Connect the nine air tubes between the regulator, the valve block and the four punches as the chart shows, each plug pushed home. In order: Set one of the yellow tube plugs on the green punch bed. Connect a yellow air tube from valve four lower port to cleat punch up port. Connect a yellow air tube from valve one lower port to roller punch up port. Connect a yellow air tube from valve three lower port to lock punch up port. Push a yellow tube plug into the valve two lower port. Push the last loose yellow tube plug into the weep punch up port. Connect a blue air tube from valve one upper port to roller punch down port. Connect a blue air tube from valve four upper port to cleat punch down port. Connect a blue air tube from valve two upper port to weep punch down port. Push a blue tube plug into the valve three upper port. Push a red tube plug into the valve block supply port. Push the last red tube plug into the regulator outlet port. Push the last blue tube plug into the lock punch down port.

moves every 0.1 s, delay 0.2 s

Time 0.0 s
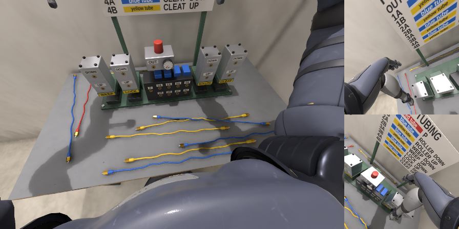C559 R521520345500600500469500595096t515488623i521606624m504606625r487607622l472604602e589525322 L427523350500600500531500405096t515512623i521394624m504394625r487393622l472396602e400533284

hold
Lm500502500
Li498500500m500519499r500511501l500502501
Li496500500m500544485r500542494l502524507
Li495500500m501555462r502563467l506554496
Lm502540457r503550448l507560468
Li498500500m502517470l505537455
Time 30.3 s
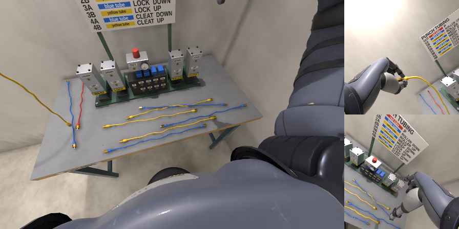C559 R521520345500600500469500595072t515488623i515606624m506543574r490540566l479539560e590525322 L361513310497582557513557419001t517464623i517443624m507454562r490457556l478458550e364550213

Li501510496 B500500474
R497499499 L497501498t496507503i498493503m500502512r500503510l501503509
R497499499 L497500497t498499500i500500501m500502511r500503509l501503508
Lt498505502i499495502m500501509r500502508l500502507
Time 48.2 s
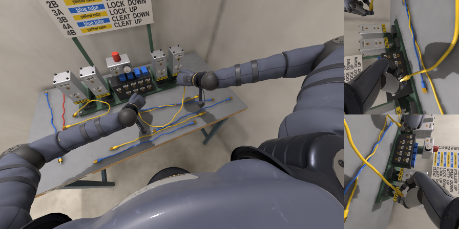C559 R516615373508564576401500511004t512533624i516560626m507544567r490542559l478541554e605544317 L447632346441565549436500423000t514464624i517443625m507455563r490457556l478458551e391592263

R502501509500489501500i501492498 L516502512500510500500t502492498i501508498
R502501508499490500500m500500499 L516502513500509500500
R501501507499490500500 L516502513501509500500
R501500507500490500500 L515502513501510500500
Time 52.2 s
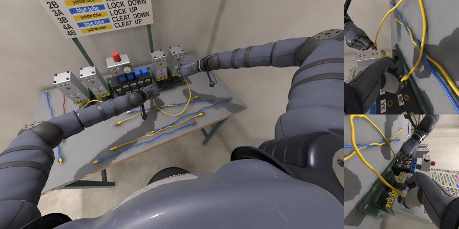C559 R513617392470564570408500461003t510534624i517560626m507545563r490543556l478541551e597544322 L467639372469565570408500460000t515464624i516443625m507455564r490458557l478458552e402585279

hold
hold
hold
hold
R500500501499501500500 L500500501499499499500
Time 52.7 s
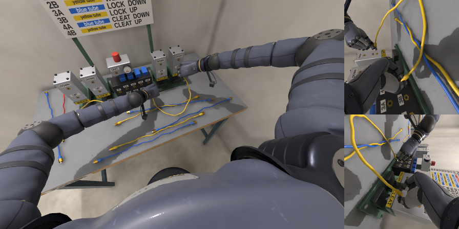C559 R513617392470564570408500461003t510534624i517560626m507545563r490543556l478541551e597544322 L467639372469565570408500460000t515464624i516443625m507455564r490458557l478458552e402585279

R499500502498502499500 L500500503498499499500
R499500504497503499500 L500500505497499499500
R498500506497504498500 L499500507496499498500
R497500506496505498500 L498499507496498498500
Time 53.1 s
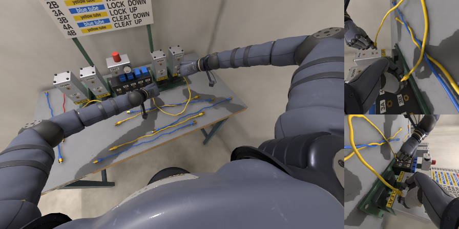C559 R513617393471566570408500462003t510534624i517560626m507545563r490543556l478541551e596543323 L467639373469566569409500459000t515464624i516443625m507455564r490458557l478458552e402584279

R496500506495505498500 L497499507496498498500
R497500507495505498500 L498500506496498498500
R498500507496504499500 L498499506496498498500
R499500504497503499500 L499499505496499499500
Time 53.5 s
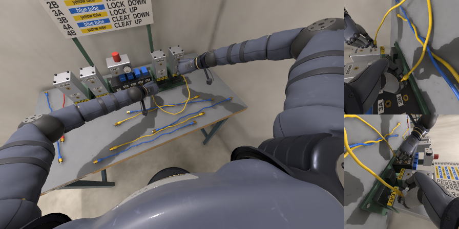C559 R512618396478571567405500469003t510534624i517560626m507545563r490543556l478541551e591539325 L466639376470571563410500457000t515464624i516443625m507455564r490458557l478458552e404581282

R500500502498503499500 L500499504498499499500
R500500501
hold
hold
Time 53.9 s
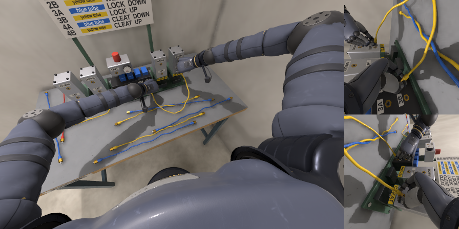C559 R512618397483574565403500474003t510534624i517560626m507545563r490543556l478541551e587536326 L466639378470575559411500455000t515464624i516443625m507455564r490458557l478458552e405578284

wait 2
L499500500
R499500500 L498500501
R498500501 L497500501
L498500501
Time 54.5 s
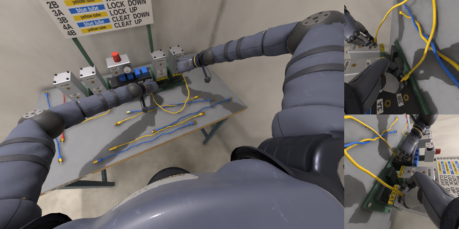C559 R512618398483574565403500474003t510534624i517560626m507545563r490543556l478541551e587536326 L465639378470575559411500455000t515464624i516443625m507455564r490458557l478458552e405578284

R499499501 L499500501
R500499502 L499500501
R499499502 L499500502t500493498m500500499
hold
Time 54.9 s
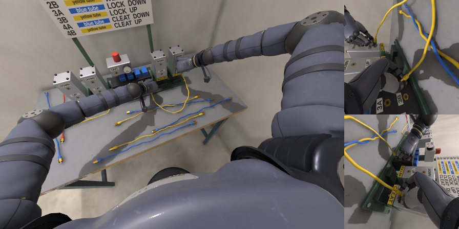C559 R511618398483574565404500474003t510534624i517560626m507545563r490543556l478541551e586537327 L465639378470575559411500455000t515464624i516442625m507455564r490458557l478458552e405578284

R499499501 L498500502t500492498i501507498
R499499501 L498499502t500491497i501509497r500499499
R498499502 L498499502t500489496i501511496l500500499
R498499502 L498498503t501488496i502512496
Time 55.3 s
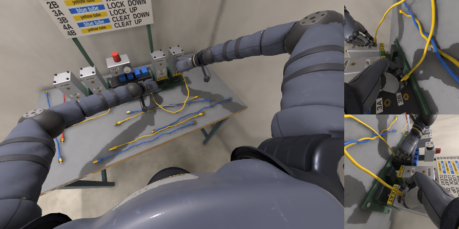C559 R511618399483574565403500474003t511534624i517559626m507545563r490543556l478541551e586537327 L465639379470575559411500455000t516464624i516442625m507455564r490458557l478458552e406578285

R498499502t501511497i500491497 L498498503t500487495i502513495m500500499
R498499502t501514496i501489497 L497497503t501485494i503515494
R498499502t501515495i501487496 L497497503t500485495
R498499503t501517494i502485495 L497497503i503516494
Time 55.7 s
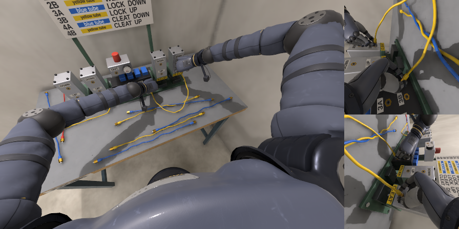C559 R510618399483574565403500474003t511534624i516559626m507545563r490543556l478541551e585536327 L465639379470575559411500455000t516463624i516443625m507455563r490457556l478458551e406577285

R497498504t500515494i502485494r499500499 L497498503t500483494i502517493
Rt500515495m500500499
R498499503500500500500t499514495i501486495 Lt499484494i500515494
Rt500520493i502484494 L497499503500500500500
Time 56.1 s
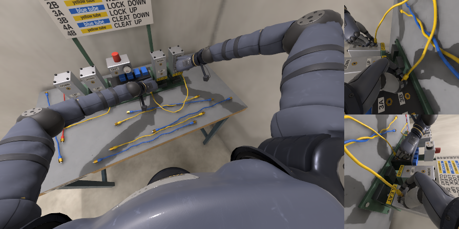C559 R510617400483574565404500474003t511534624i517558625m507545563r490543556l478541551e585536328 L464638380470575559411500455000t517463624i518443625m507455563r490457556l478458551e405577285

Rt501523491i503482493 Lt499486495i502514495
L497498503
Rt501522492i501483493
Rt502520493i500484494 Lt499487495i501513495
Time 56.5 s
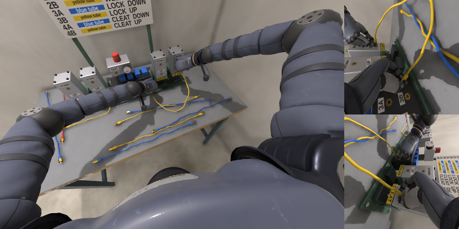C559 R510617400483574564403500474002t509535623i518558625m507545563r490543556l478541551e584536328 L464638380470575559411500455000t517463624i516443625m507455563r490457556l478458551e405577285

Lt499488496
Rt503519493i502483493
Rt503517494i501484494 Li502512496
Rt503516495i501485494
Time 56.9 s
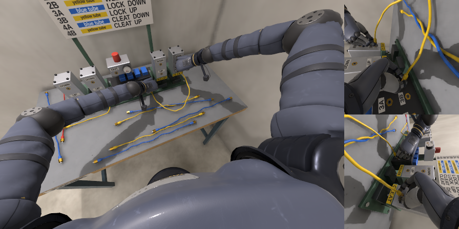C559 R510617400483575564403500474001t507535623i518558626m507545562r490543556l478541551e584536328 L464638380470575559411500455000t516463624i516443625m507455563r490457556l478458551e405576286

hold
Ri502486495 Lt499489496
Rt504516495 Lt498490497i502511496
R497499502 L497500503
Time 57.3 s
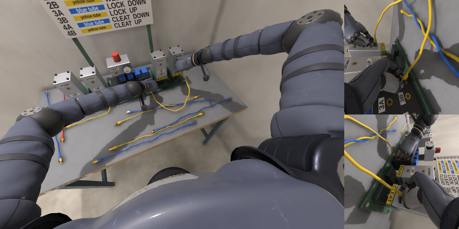C559 R510618400483575564404500474002t507534623i516558625m507545562r490543556l478541551e584536328 L464638380470575559411500455000t516463624i516442625m507455563r490457556l478458551e405576286

Lt498491497
R496499502
Ri501488495 L496501503
R496500503t503516495 L496501504
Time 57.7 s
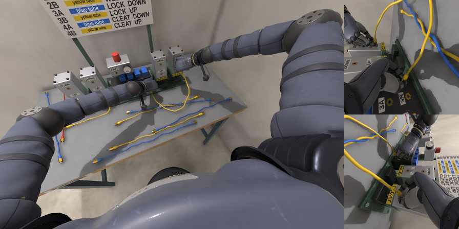C559 R510617400483574565403500474002t508534623i517557625m507545562r490543556l478541551e584536328 L464638380470575559411500455000t516464624i517443625m507455563r490457556l478458551e405576286

R496500504 L496500504t499489496
R496499505t503519494i502486495 L496500505
R496499505t504523492i503484494 L495500506
R496500505t503524491i503483493 Lt499487496i502512496
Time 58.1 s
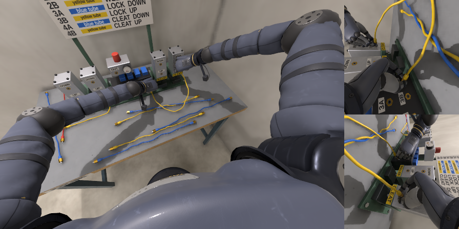C558 R509617400483574564403500474003t508533624i516557625m507545562r490543556l478541551e584537328 L464638380470575559411500455000t516464624i517443625m507455563r490457556l478458551e406576286

R496500505t502521493i502484494 Lt499486495i502513495
Ri501485494
Lt499488496
hold
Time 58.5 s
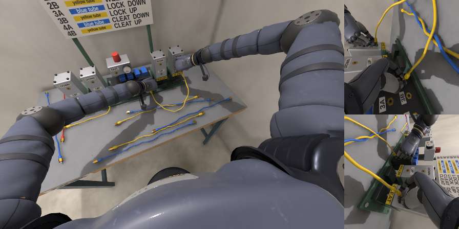C558 R509617401483575564403500474002t509534624i517557625m507545562r490543556l478541551e583537329 L464638381470575559411500455000t515463624i517443625m507455563r490457556l478458551e406576286

hold
R497500503t501520493
R497500502 L496503502
R497499501 L497502501t500489496i501512496
R498499500 L497502500
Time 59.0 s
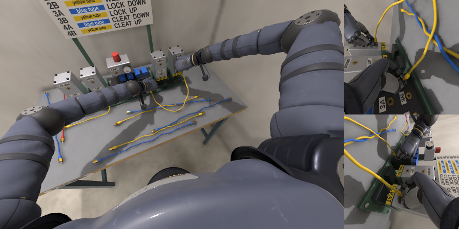C558 R509617400483574564403500474002t508533624i516557625m507545562r490543556l478541551e583537329 L464638381470575559411500455000t515463624i517443625m507455563r490457556l478458551e406576286

R498499499 L497502499
R499498498t503519494i502486495 L498502499i502512496
R499498497 L498502498t501491497i501511496
R499499497 L499502498t502492497
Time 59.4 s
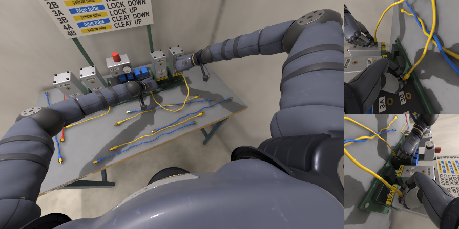C559 R510617399483574565403500474002t507534623i516557625m507545562r490543556l478541551e584536328 L464638380470575560411500455000t514462623i516442625m507455563r490457556l478458551e405576285

R499499497t504517495 L499502498t502492498
R499499496t504516495i502487495 L499501497i502510497
Rt505515495 Li502511496
Rt505514496i502488496 Li502510496
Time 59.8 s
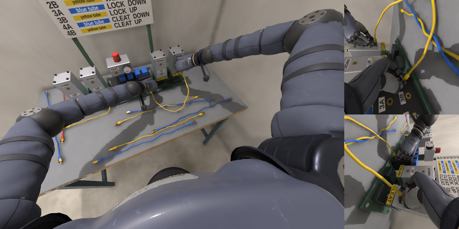C559 R510617399483574565403500474002t507534623i516558625m507545562r490543556l478541551e585536327 L464638380470575560411500455000t514462623i516442625m507455563r490457556l478458551e405577285

Ri502489496 Lt503494498i502509497
Lt503495498i501508497
Rt505513496 Lt503494498i501510497
R500498496i502489496 L500502497t503493498i502511496
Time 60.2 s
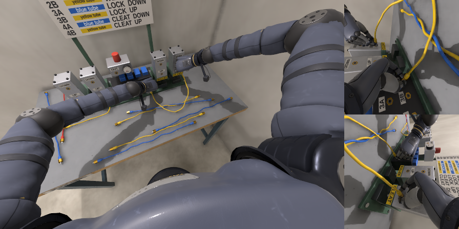C559 R510617399483574565403500474002t507534624i516558625m507545562r490543556l478541551e585536327 L464638379470575559411500455000t514462624i516442625m507455563r490457556l478458551e405577284

R501498495 L501502496t503491497i502513495
R501499494t505516495i502488496
R501499494 L501502495t504490497
Rt504518494i502487495 Li502514495
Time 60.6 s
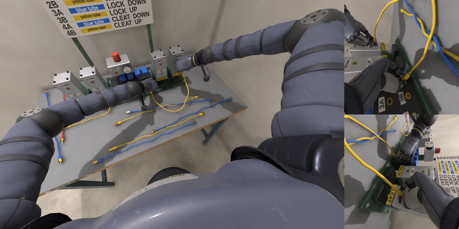C559 R510617398483574565403500474002t508534624i517558625m507545562r490543556l478541551e586536327 L464638379470575560411500455000t514462623i516442625m507455563r490457556l478458551e405577284

R500500498t505512497i501490497 L501502496t504489497
R500501499t506507499i500494498 L501502497t504490497
Rm500500501r500500501l500500501 Lt503496499i501508497m499500501
Rm500500502 Lt503499499i501505498m499500502r500501502l501500502
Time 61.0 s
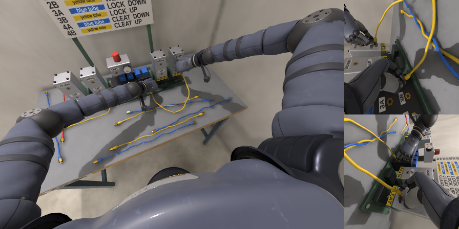C559 R510617397483574565404500474002t508535623i517559626m507545562r490543556l478541551e587536327 L465638379470574560411500455000t514461623i516443625m507455563r490457556l478458551e405577285

Rt503507498r500500501l501500501 L500503498m500501503l501501502
Rm500500502r500500501 Lr500501502l501501502
Rl501500501 Lm500500502r500501502
Rt502508498 Lt503497500m500500502l500500502
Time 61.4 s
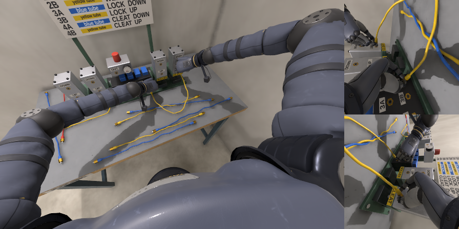C559 R510617397483574565404500474003t511534624i516560626m507544564r490543557l478541552e587536327 L465638379470575560411500455000t514461623i516444625m506456565r490458558l478459553e405577285

Ri501492498 Lm500500503r500501502
Rt502509497m500500499
Ri501492497r500500499l500500499 Ll501501501
Rt502509498 Lm500500501r500500501
hold
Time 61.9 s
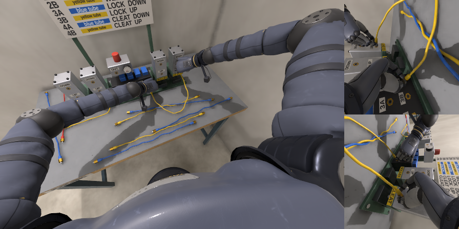C559 R511617397483574565404500474003t510534624i517560626m507544565r490543558l478541553e587536327 L465638379470575560411500455000t514461623i516444625m507456568r490459561l478459555e405577285

Rt502510497i501491497
Rt502512497i501490497m500500499
Rr500500499
Rt502511497 Lt504497499
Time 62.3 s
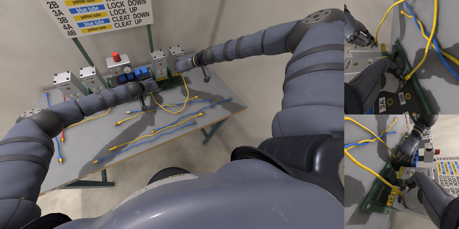C559 R510617397483574565404500474003t510534624i517559625m507544564r490543557l478541552e587536327 L465638379470575560411500455000t514461623i516444625m507456569r490459561l479460555e405577285

hold
Rt503509497i501490497m500501499r500501499
Ri501491497 Lm500500499r500500499
hold
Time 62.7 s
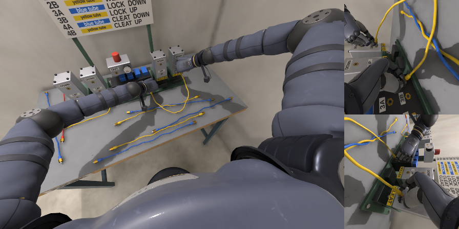C559 R510617397483574565404500474002t509535624i516560626m507545563r490543556l478541551e587536327 L465638379470575560411500455000t515461623i516444625m507456569r490459561l479460555e405577285

Rt503509498 Lt502498500i500504499
Rt503510497i501490497 L499502499t501499500i500502500m500500501r500500501
L499501500t500501500i500499500
Rl500500499 Lt500502500i500498500
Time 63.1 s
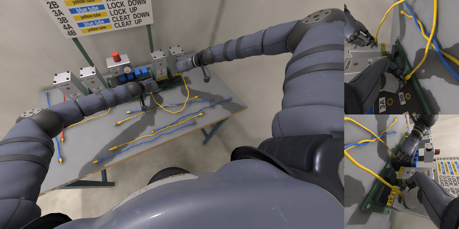C559 R510617397483574565404500474003t509534624i516559625m507545563r490543556l478541551e587536327 L465638379470575560411500455000t515461623i516444625m507456568r490459561l479460555e405577285

Lt501504500i500497500
L500502498t500505500i499496500
L501503495t500510501i499492500m500500502r500500502l500500502
L502504493t500510501i499491500
